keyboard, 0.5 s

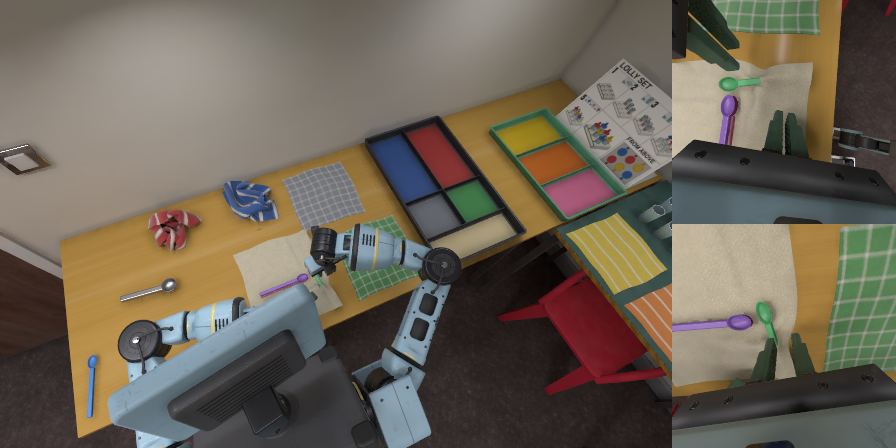R 5 1061 385, 1 100 0, 85 -1 53, 22. L -40 1072 273, 39 84 37, 31 25 -92, 5. Base. Camera 1943, 4 89 46, 100 -4 0

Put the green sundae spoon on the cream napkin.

R> a23 f17 s9 L> d19 f27 s4 i1 j1 x3
